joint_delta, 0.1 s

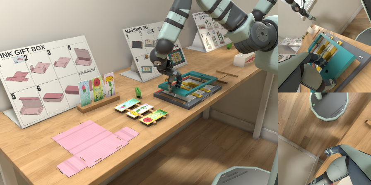R joints 144 0 27 132 48 -22 -82, 339 -273 121, 0 -93 -37, 0 37 -93, 81, tips 12 -10 103, 20 89 104, 5 90 105, -8 34 55. L joints 151 39 -60 117 -47 -40 -116, 271 409 65, 3 -4 -100, -35 94 -5, 37, tips 12 -15 104, 21 -64 105, 5 -64 105, -8 -35 47. Torso joints 680. Base. Camera -576 1011 531, 81 -41 -43, -45 -89 0

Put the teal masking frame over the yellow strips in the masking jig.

R500500500500500500500499t500500500i500500500m500500500r500500500 L502510499496495496499485t504466488i498519495m500520492r500500500 B500500500
